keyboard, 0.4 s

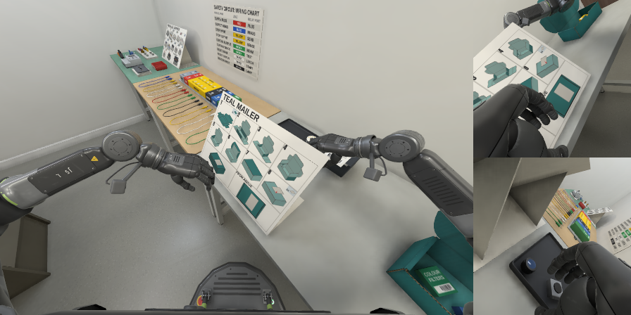R 280 426 370, -11 96 25, -78 -24 58, 48, tips 15 15 124, 21 79 126, 4 78 125, -13 79 122, -28 81 109. L -111 416 252, 26 96 0, -96 26 1, 38, tips 15 -20 124, 21 -73 125, 4 -73 125, -12 -73 121, -28 -75 109. Base. Camera 1383, 0 75 67, 100 0 0

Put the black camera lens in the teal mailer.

R> a37 f19 w34 k5 q13 l4 x1
